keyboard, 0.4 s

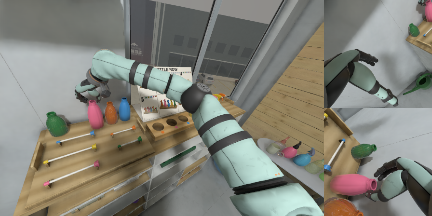R -255 261 390, -4 93 37, -99 0 -12, 35, tips 13 17 104, 18 63 105, 4 64 105. L -456 80 -53, 0 100 0, 50 0 -86, 81, tips 13 10 103, 18 -89 104, 3 -90 105. Base. Head -31 19. Camera 415, 8 55 83, 99 -15 0

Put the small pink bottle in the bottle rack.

R> a1 f8 w2
